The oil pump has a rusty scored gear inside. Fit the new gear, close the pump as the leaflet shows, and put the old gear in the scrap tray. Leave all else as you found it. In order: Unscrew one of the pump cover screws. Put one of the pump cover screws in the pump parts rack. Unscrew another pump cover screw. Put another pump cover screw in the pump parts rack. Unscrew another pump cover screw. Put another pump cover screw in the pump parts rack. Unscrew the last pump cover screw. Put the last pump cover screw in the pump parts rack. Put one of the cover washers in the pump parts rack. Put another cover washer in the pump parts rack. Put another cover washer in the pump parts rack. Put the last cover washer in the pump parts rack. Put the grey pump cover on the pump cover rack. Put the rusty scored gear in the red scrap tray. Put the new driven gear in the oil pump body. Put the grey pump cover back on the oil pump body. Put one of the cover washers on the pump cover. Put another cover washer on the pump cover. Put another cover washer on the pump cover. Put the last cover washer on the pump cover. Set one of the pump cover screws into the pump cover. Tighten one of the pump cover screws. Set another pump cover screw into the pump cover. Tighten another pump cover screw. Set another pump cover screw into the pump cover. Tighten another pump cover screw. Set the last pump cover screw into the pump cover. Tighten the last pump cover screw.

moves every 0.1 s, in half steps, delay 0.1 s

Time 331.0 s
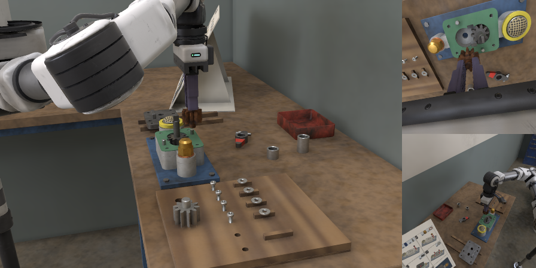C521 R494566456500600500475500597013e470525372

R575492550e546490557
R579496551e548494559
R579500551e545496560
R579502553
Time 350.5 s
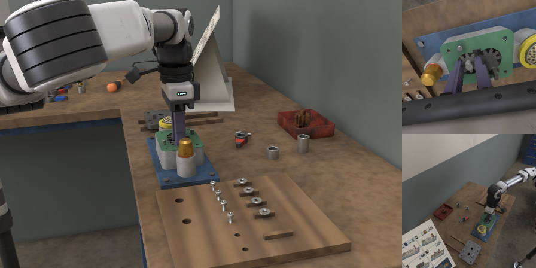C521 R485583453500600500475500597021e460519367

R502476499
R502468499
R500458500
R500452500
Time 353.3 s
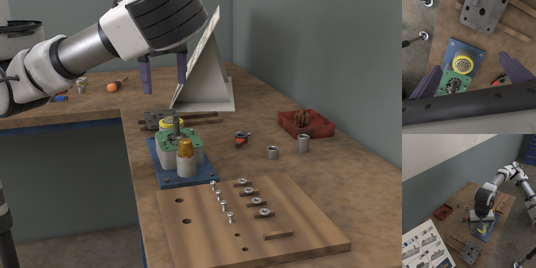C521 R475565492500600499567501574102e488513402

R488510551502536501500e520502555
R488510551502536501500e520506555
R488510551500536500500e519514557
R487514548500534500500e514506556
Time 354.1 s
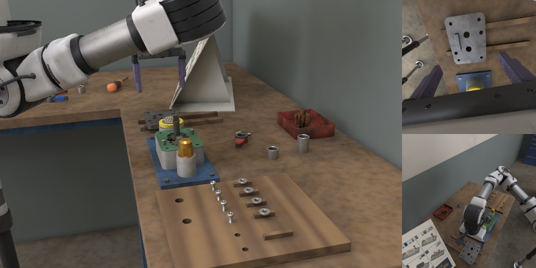C521 R470572513500600499595500531102e496516426

R495550511500510500500e510528515
R498552506
R499554504
R499550504
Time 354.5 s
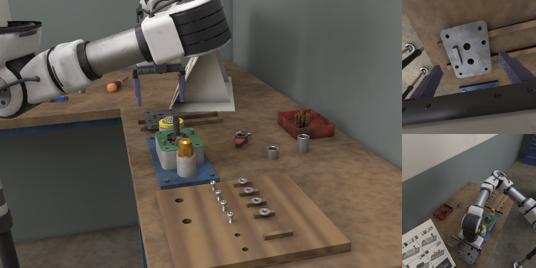C521 R469583515500600500597500524102e498522430

R498544501
R500536500
R501524498
R501512498
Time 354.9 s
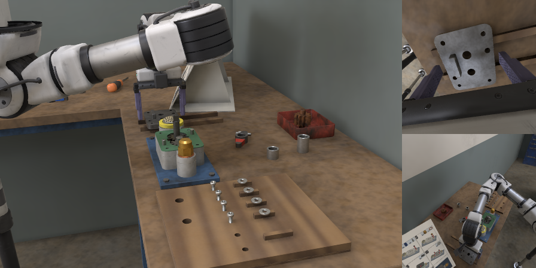C521 R469592516500600500597500524102e499526431

R500504500
hold
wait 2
R502500501500500500460
R502500501500500500460
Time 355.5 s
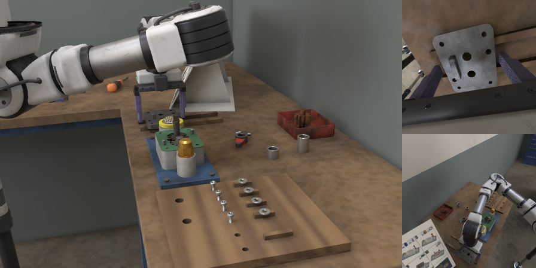C521 R469592515500600500597500524102e500527431

R501502498500500500460
hold
R500500500500500500460
R500500500500500500490
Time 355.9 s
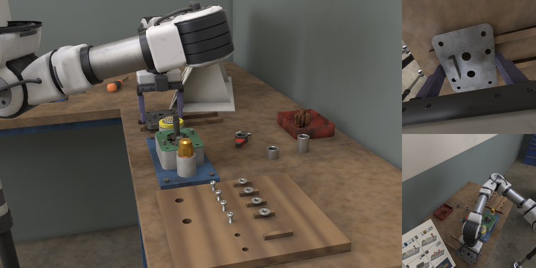C521 R469593515500600500597500524088e500527431

R500500500500500500490
R500500500500500500490
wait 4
R500494500
R500488500
R500478500
R499466502
R499456502
R502444501
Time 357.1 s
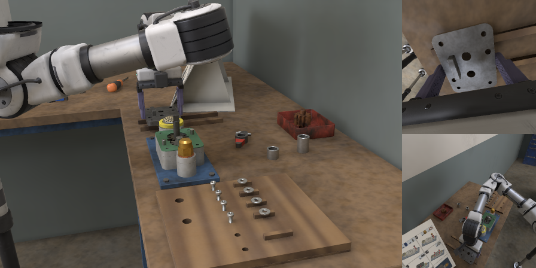C521 R469590515500600500597500524088e499525431

R502434494
R501430490
R507430475
R511432460
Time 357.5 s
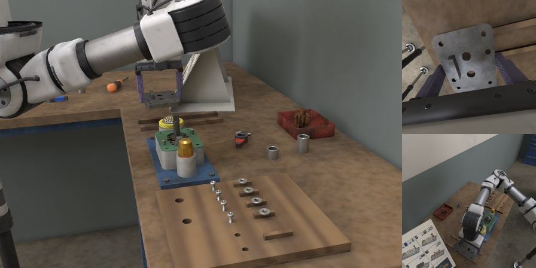C521 R469576514500600500597500525088e497519427

R517446440
R519464431
R522480423
R522486421
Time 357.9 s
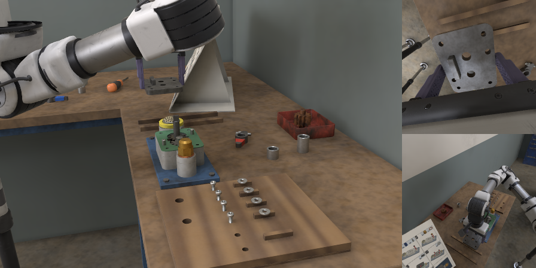C521 R472567503500600500597500524088e494517416

R523488419
R523490419
R523492419
R520494420e455512417
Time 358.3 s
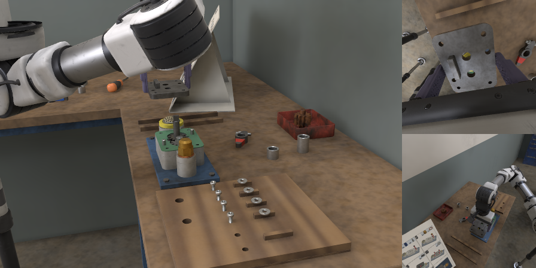C521 R477565484500600500597500525088e486522393

R522496421e444498418
R523496423e444502424
R519496431e452514435
R515498438e449504444
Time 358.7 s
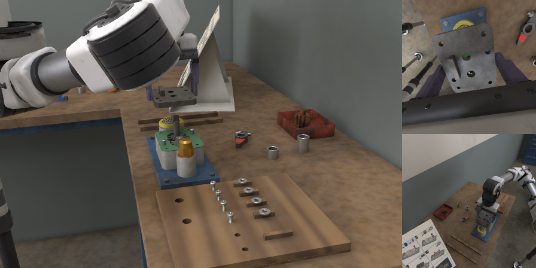C521 R481565469500600500597500525088e478523381

R512504449e448488454
R508510463e462490466
R503516480e483504481
R500516492e494508492
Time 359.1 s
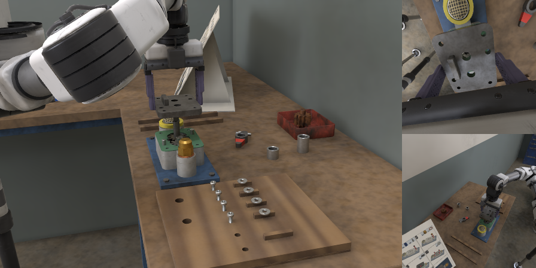C521 R484567458500600500597500524088e468523371

R500512500e499506498
R500504500e500502500
Re502500501
hold
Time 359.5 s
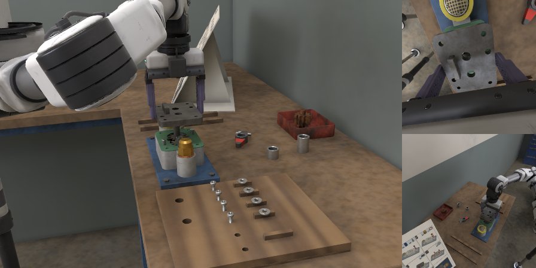C521 R484571457500600500597500524088e467525370

hold
hold
R499496502
R499498502
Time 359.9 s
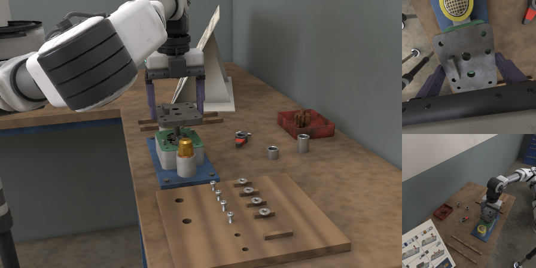C521 R484571457500600500597500524088e467525370

R499500502
R500500500
R500498500
hold
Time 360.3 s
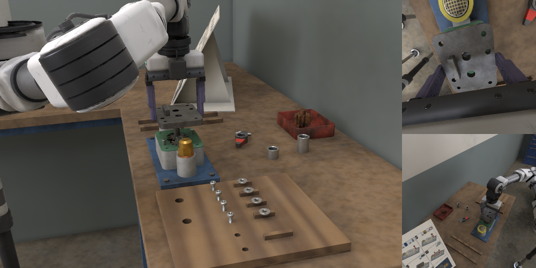C521 R484572457500600500597500524088e468525370

R500496500
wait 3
R499496498
R499498498
R498500499
R500502500
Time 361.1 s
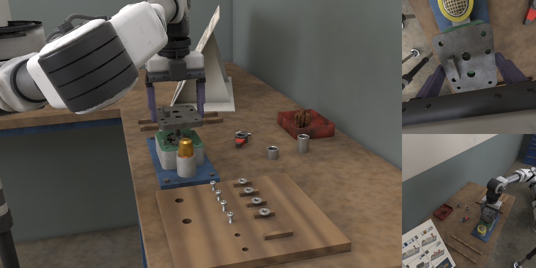C521 R484572457500600500597500524088e467526370

R500502500
R500502500
R498500499
R498498499
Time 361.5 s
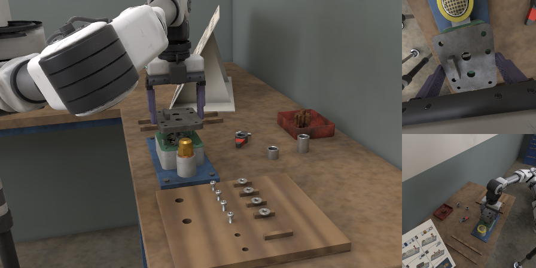C521 R484574457500600500597500524088e467526369

R500496500
hold
hold
R500498500
R498500499
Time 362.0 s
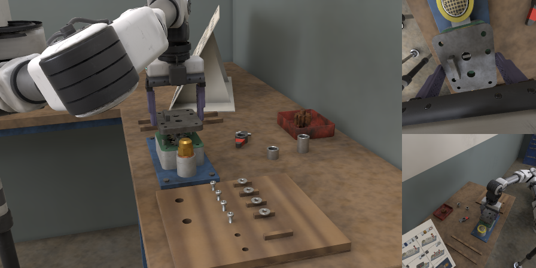C521 R484574457500600500597500524088e467527369

R498502499
R500502500
R500504500
R500502500
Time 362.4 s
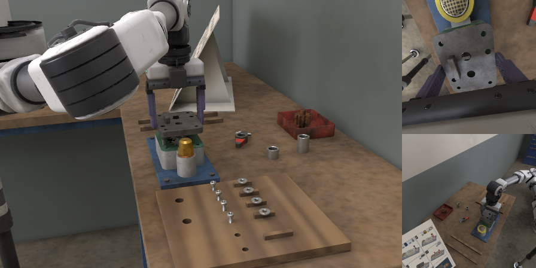C521 R484576457500600500597500524088e468527369

R500502500
R500502500
R500502500
R500502500
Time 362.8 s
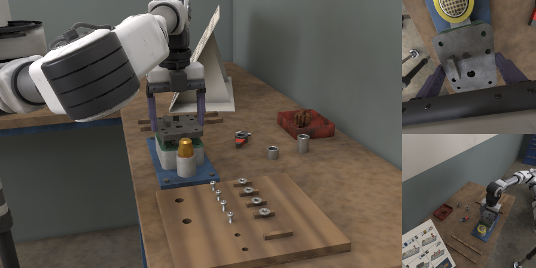C521 R484578457500600500597500524088e468528369

R498502499
R498502499
hold
hold
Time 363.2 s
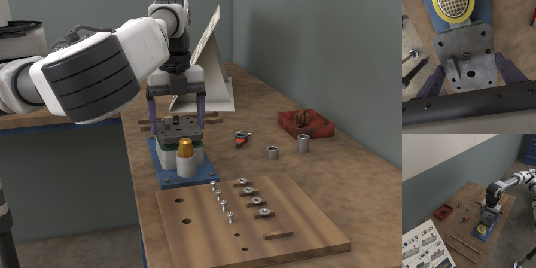C521 R484579457500600500597500524088e468529369

R500494500
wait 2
R500496500
R500498500
hold
R500498500
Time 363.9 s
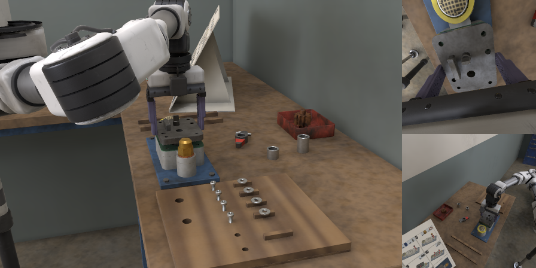C521 R484580457500600500597500524088e468529369

R500498500
R500500500
R500500500
hold
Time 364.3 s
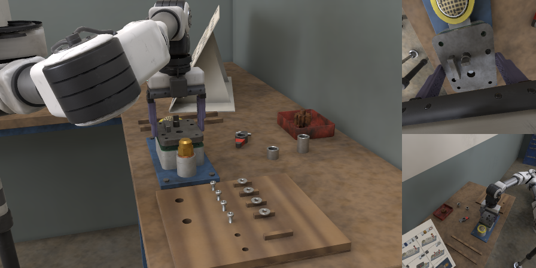C521 R484581457500600500597500524088e468530369

R500496500
R500496500
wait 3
R500498500
R500500500
R500500500
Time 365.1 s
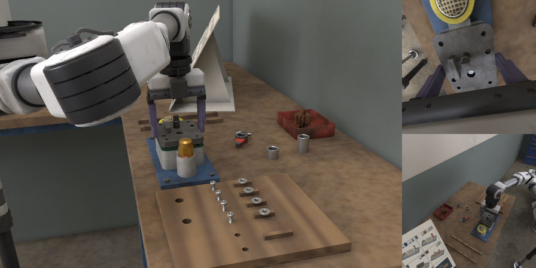C521 R484581457500600500597500524088e468530369

R500500500
R500500500
R500502500
R500500500
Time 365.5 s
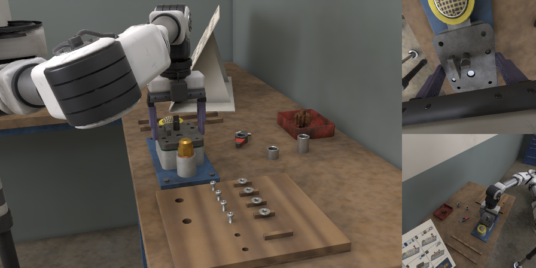C521 R484583457500600500597500524088e468531369

R500500500
R500502500
R500504500
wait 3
R498500499
hold
R499498498
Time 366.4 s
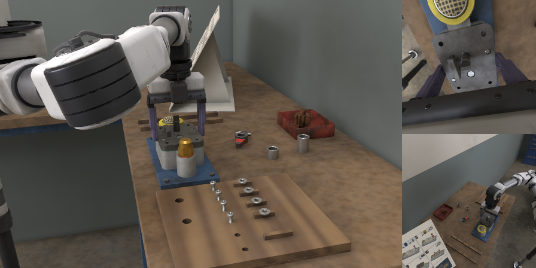C521 R484583457500600500597500524088e468531369

hold
hold
R499496498
R501494498
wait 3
R499500498500500500514
R499500498500500500510
hold
hold
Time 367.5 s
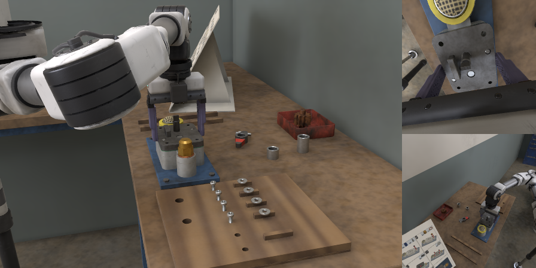C521 R484583457500600500597500524088e468531369

hold
hold
hold
R502496501
R502490501
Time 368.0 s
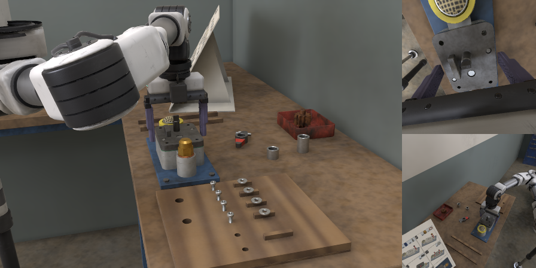C521 R484583457500600500597500524098e468531369

R500478500
R500466500
R500454500
R500450500
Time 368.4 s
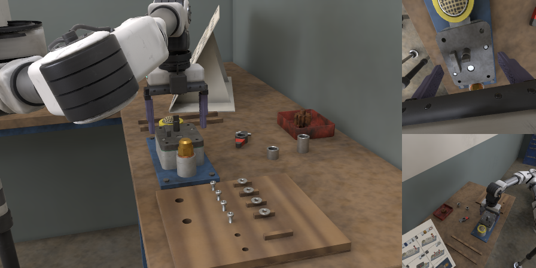C521 R484576457500600500597500524098e467527369

R500458500
R500470500
R500484500
R500494500
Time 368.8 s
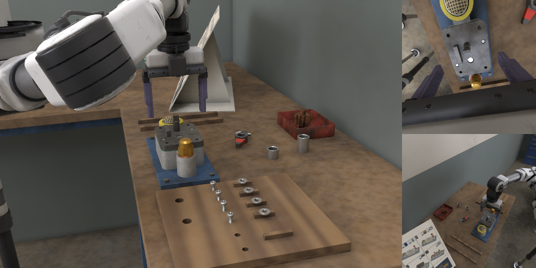C521 R484569457500600500597500525098e467525370

hold
hold
R505496495500494500460
R511490489500486500460
R519488478500476500460e483496487
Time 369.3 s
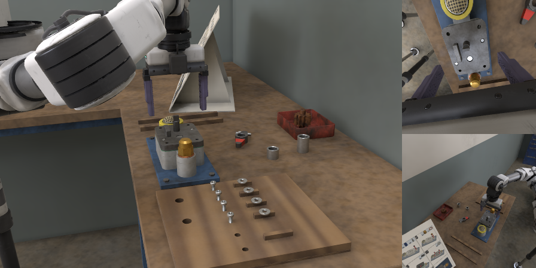C521 R485568456500600500596500529092e467525369

R523488471500468500460e472486482
R526492468500464500460e476494483
R528496468500464500462e478498483
R529500471500464500500e477494485
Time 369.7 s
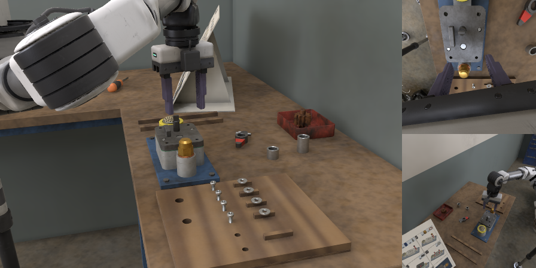C521 R490566449500600500586500552054e461524366

R528502468500464500500e481504486
R528504468500464500500e489516489
R529504469500464500500e487508488
R528504468498464499500e482494491
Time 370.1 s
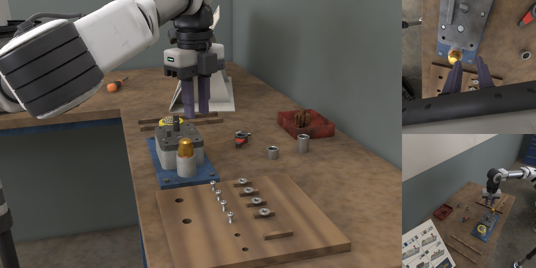C521 R496567444499600500571500570025e459525363

R528504468498464499500e484498491
R528506468500464500500e484496491
R529506469500464500500e484490491
R529506469501464498500e488498492
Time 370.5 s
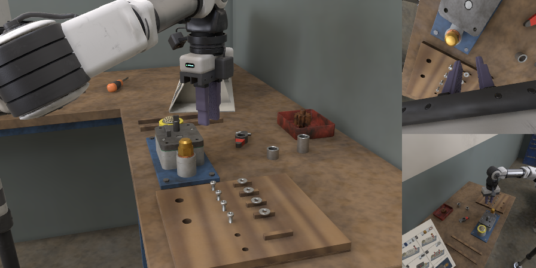C521 R502568436499600500547501588025e454524361

R527506470501464498500
R527508470500466500500
R525510470500466500500e493506496
R526514468500464500500e487490496
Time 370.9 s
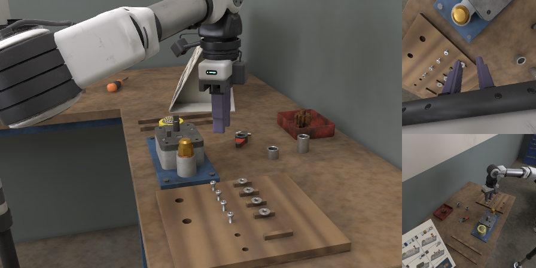C521 R508570429500600500523500597025e453527360

R526516468498464499500e489498495
R525520472498464499500e497516495
R522524475500464500500e500526494
R516530480500464500500
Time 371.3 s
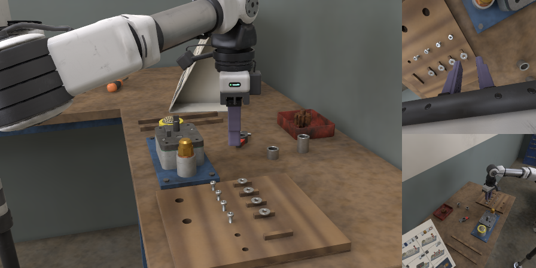C521 R513574423500600500497500600025e452529359

R511534482500466500500
R510538488500472500500
R507540490500480500500
R504542495
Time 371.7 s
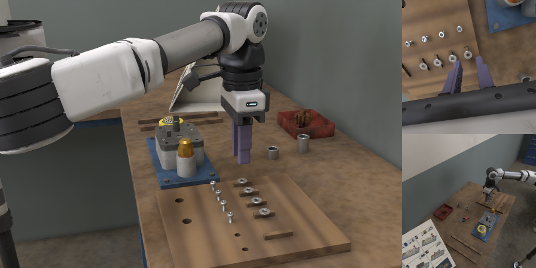C521 R515581420499600500477500597025e452533358

R501544498
R500540500
R500534500
R500520500
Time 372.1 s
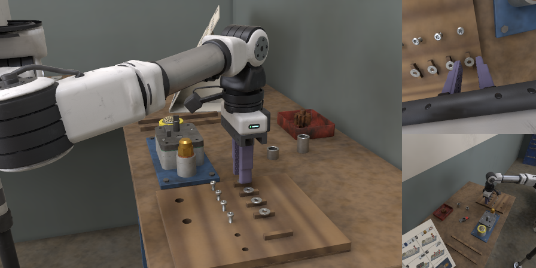C521 R515590420499600500475500597025e451539357

R500510500
R500504500
hold
hold
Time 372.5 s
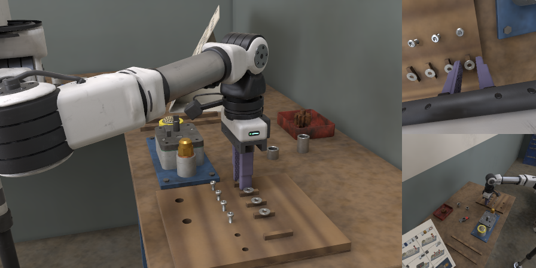C521 R515592420500600500475500597025e451540357

hold
R500496500
R499494502
hold
hold
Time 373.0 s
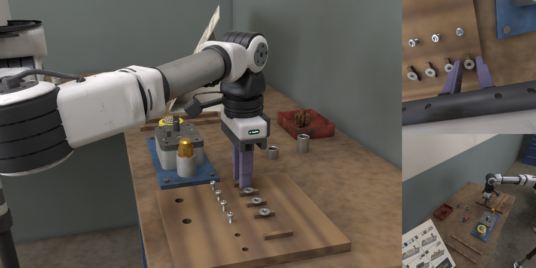C521 R515591420500600500475500597025e451539357

hold
R500500500500500500495
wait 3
R500500500500500500495
R500500500500500500495
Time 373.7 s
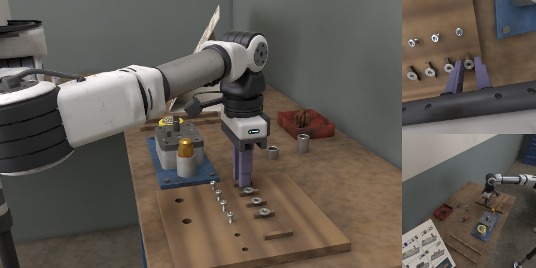C521 R515591420500600500475500597018e452539357

R500500500500500500495
hold
R500500500500500500495
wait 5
R500494500
R500488500
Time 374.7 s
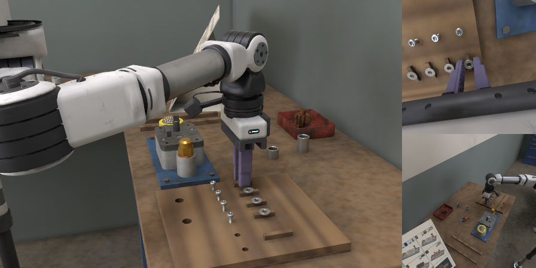C521 R515590420500600500475500597017e452539357

R500478500
R500468500
R500456500
R499448502
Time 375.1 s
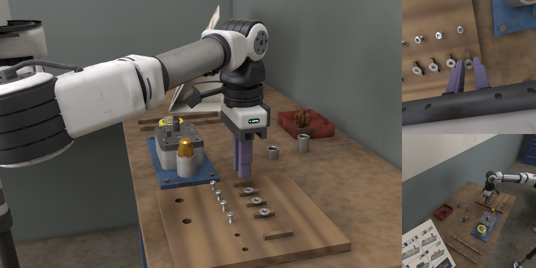C521 R515585420500600500475500597017e451537357

R497438510
R490432522
R476442541
R462458560
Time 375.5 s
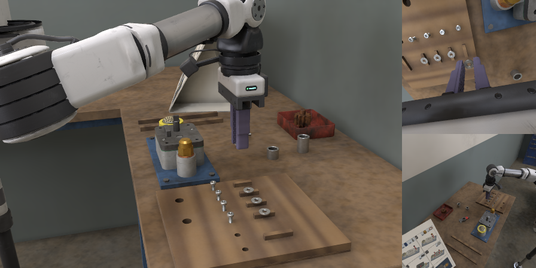C521 R513571425500600500475500597017e453529359

R453472570
R448482575
R446490574
R446494574
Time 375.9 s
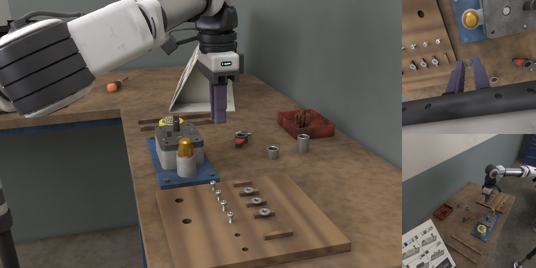C521 R504567438500600499475501597017e457524362

R445500576
R449502579e535472537
R458504582e543470547
R469508583
